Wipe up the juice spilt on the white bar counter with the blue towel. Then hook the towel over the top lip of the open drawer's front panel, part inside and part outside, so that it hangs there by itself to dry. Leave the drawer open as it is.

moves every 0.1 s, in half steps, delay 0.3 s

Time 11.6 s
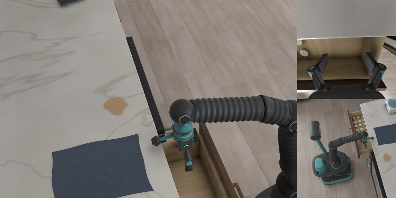C544 R510809498500600500477500597096e600780514

hold
R500494500
R500482500e500482500
R500464500e500464500
R500450500e500454500
R500448500e498456499
R500450500e498458500
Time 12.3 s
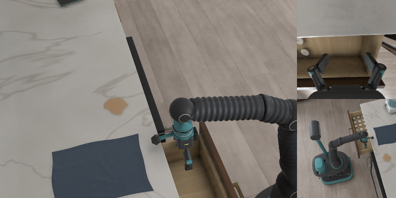C544 R510805498500600500477500597096e600776514

R500456500e500458500
R500460500e500458500
R500470500e504458501
R500484500e504470501
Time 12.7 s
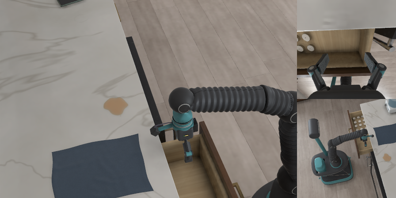C544 R510794498500600500477500597096e600767513

hold
hold
hold
hold
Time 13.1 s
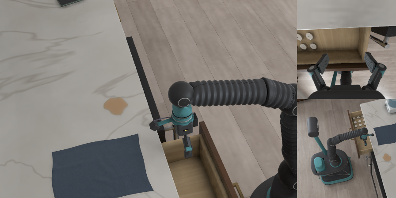C544 R510791498500600500477500597096e600761514

R496472499499500511495
R489444497497500519487
R474426488495500528500
R451432477494500533481
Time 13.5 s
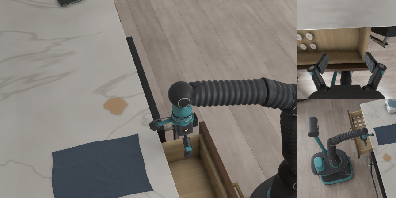C544 R509789497498600500477500597096e601761514

R425454465495502528500
R404484456495502522488
R395500450494500518500
R401500453494500518500
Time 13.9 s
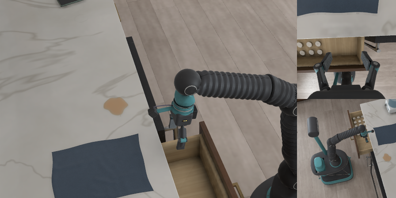C544 R500775493477597496478499598077e597762513

R418500461496500516500
R439500470497500511500
R465500484498500507500
hold
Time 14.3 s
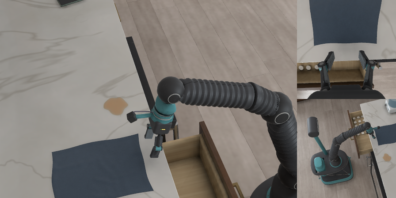C544 R480775484466594493478500598070e582766508

hold
hold
hold
R485518500
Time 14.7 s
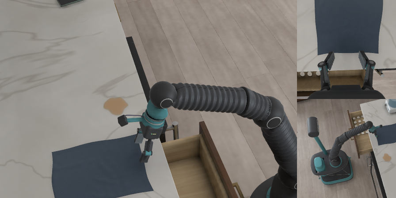C544 R476775481464593492478500598070e579767507

R468536498
R460548496
R466546494
R476540496
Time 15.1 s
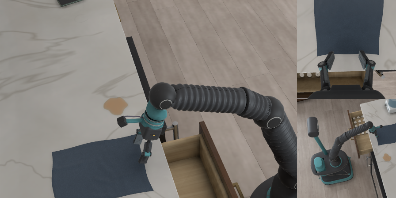C544 R472779481464593492478500598070e577768507

R487530499500500500486
R496514501
R500504500500500502472
R502500500
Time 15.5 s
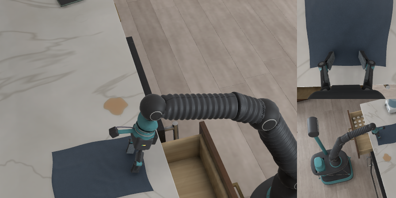C544 R467787480464593492478500598070e575769506

R500502502500500500490
R500506502500500498490
R500504502500500498490
R502502500500500500490
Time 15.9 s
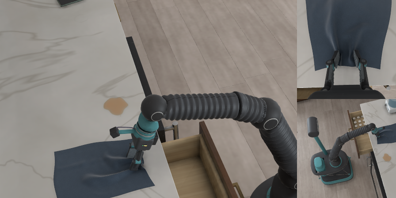C544 R467786480463592492478500598042e576768507

R502500500500500500490
R502500500500500500490
R500502500500500500490
R500504500500500500490
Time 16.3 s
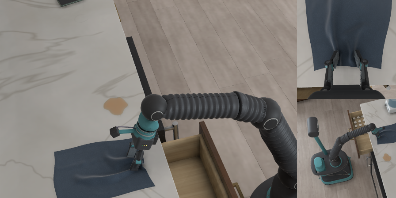C544 R468786481463593492478500598041e576768507

R500504500500500498490
R498502500500500498490
R498502500500500500490
R500504500500500500490
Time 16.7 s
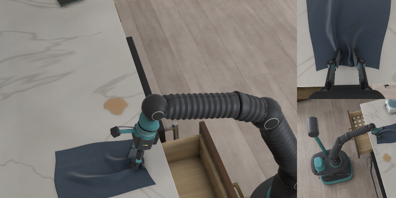C544 R468786481463593492478500598035e576768507

R500504500500500500490
R500504498500500500490
R500504498500500498492
R500504498500500498491
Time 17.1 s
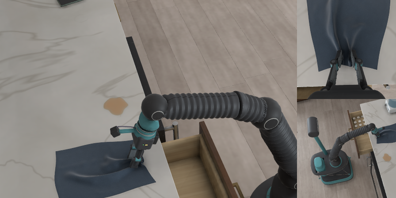C544 R468786481463593492478500598017e576768507

R498504500500500500491
hold
hold
R500502500500500498495
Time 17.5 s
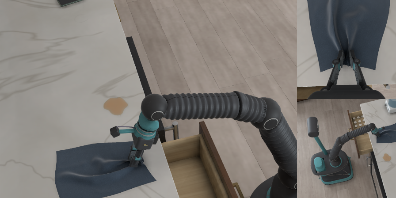C544 R468786481463593492478500598007e576768507

hold
R500504498500500500500
R500502500
R500494500
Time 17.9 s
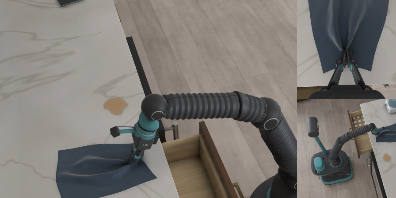C544 R468786481464593492478500598003e576768507

R498486500
R500476500
R500474500
R500482500
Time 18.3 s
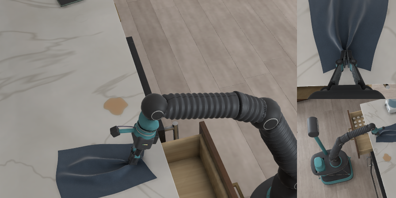C544 R468785481463593492478500598003e575769506

hold
R500498500
hold
hold
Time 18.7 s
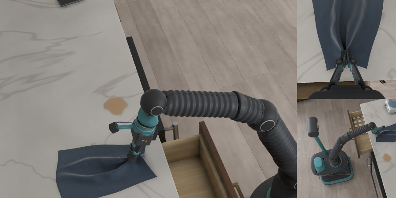C544 R468781481463593492478500598003e573770506

hold
R495502528499504504500
R491504556498510509500
R488504582498514515500
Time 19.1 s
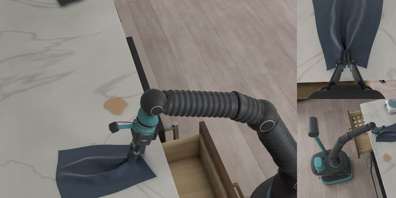C544 R468781481463593492478500598003e573770506

R486506592498518517500
R486506600499518519500
R486506600499518519500
R487506602501520518500
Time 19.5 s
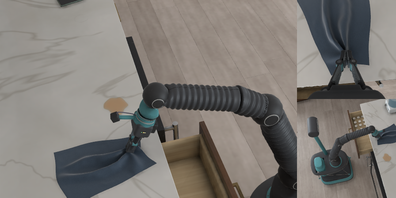C544 R465782496455589494487500599003e580766511

R485506603501520518500
R486504600502518518500
R488504598502518516500
R487502586503516512500
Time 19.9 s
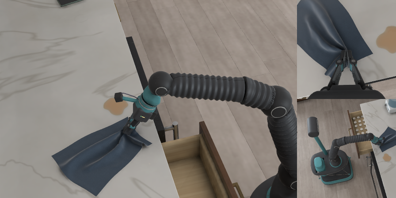C544 R462784517443582500501501600003e587764516

R488500573502514508500
R487500561501512504500
R487502555500510502500
R488502552502510500500
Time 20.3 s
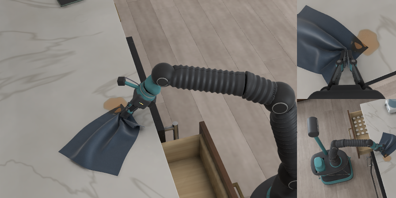C544 R459784535436577507512500599002e589764520

R488500552502510500500
R488498552500510500500
R488500552500510500500
R488500552500510500500
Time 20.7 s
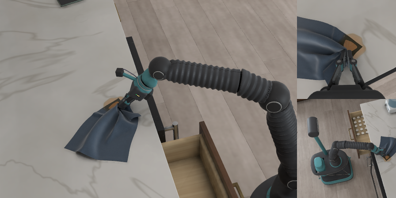C544 R457784547437577512519500598002e585765522

R488500552500508500500
R488500557500508500500
R488500557500510502500
R486502559502510500500
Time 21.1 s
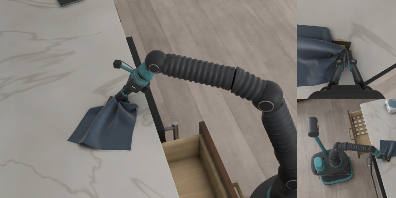C544 R454784558438577516525500597002e580767526

R487498561502510500500
R485500564500510500500
R485500562500508502500
R485500562500508502500
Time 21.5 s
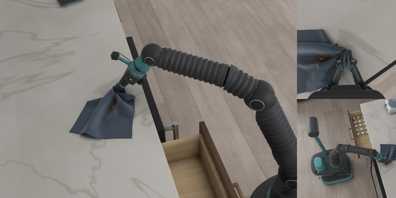C544 R451784571439577520531500595002e574770530

R483500562500510500500
R474498552
R465494534502504500500
R462490489502498501500
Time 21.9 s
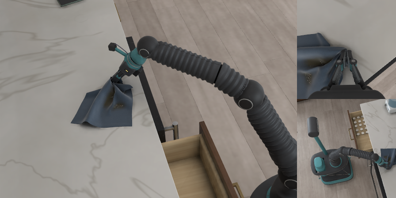C544 R448784584440577523537501593002e566775536

R464490445500492502500
R468490421500488502500
R471496419500486500500
R479500419500486500500
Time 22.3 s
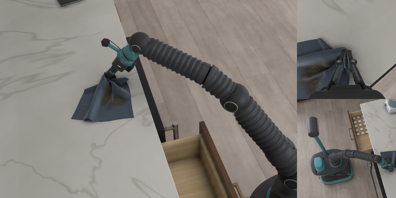C544 R441783582440577523536500593002e556782539

R486504421500488500500
R502504427500490500500
R518508440498492500500
R537504466
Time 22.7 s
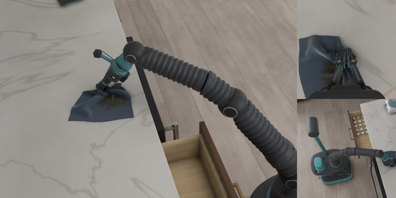C544 R436782566438576518527500596002e556780532

R549504490
R554502503500502498500
R554502509500504498500
R552502512500504498500
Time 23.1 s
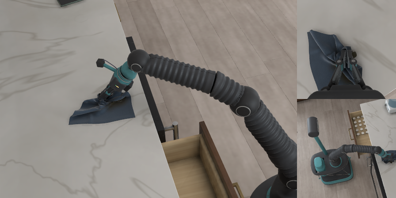C544 R442784557437576515524500597002e567773528

R554500511500504500500
R554500509500504500500
R554500511501506498500
R552502512
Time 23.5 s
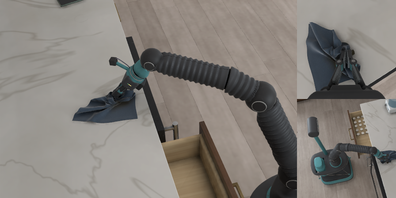C544 R454784559437576517526501597002e579767526

R554500509500504498500
R556494511500506498500
R559488512500506498500
R561476512499506496500
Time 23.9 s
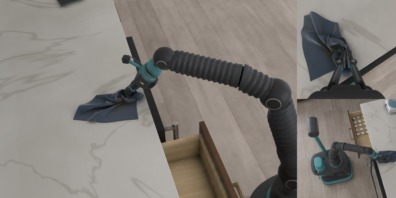C544 R465784562438577519529500596002e590763524

R561462512498506492500
R561450512498506490500
R559446512496506491500
R558440508496506491500
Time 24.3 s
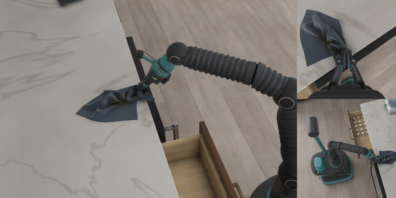C544 R478779564441578521533500594002e599762522

R557440504495506489500
R558440492497504488500
R558442477498502490500
R551448448498496492500
